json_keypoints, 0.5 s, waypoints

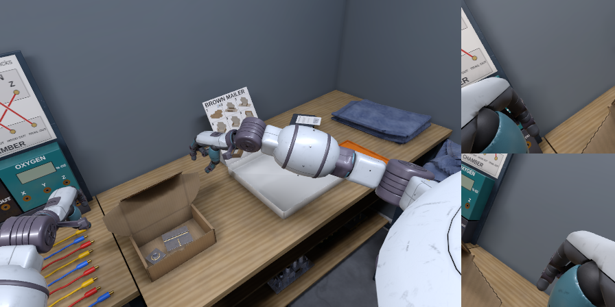R 936 -146 186, 35 24 -91, 88 24 40, 30, tips 22 24 153, 22 92 155, 9 55 93. L 942 256 191, 37 -24 -90, -87 23 -42, 30, tips 21 -23 153, 22 -93 154, 9 -54 93. Base. Camera 151 202 808, 70 -42 -57, -57 -82 -9
{"right": {"points": [894.6, -174.7, 295.0, 914.3, -152.3, 176.1, 958.1, -140.3, 196.0], "thumb": [21.6, 23.5, 153.0], "index": [21.7, 92.4, 154.8], "middle": [8.5, 54.6, 92.8]}, "left": {"points": [897.8, 284.5, 299.0, 920.4, 261.6, 180.7, 964.4, 249.9, 202.1], "thumb": [21.4, -22.9, 153.1], "index": [21.5, -93.2, 154.4], "middle": [9.0, -54.1, 92.6]}, "base": [0.0, 0.0, 0.000]}

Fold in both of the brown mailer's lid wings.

{"right": {"points": [900.6, -173.7, 295.6, 921.4, -151.3, 176.9, 965.4, -139.5, 197.4], "thumb": [21.6, 23.4, 153.0], "index": [21.5, 92.6, 154.8], "middle": [8.5, 54.7, 93.6]}, "left": {"points": [897.6, 284.6, 298.7, 920.3, 261.6, 180.4, 964.2, 250.0, 201.7], "thumb": [21.0, -22.1, 152.9], "index": [21.4, -93.2, 154.5], "middle": [8.9, -54.1, 92.6]}, "base": [0.1, 0.0, 0.000]}
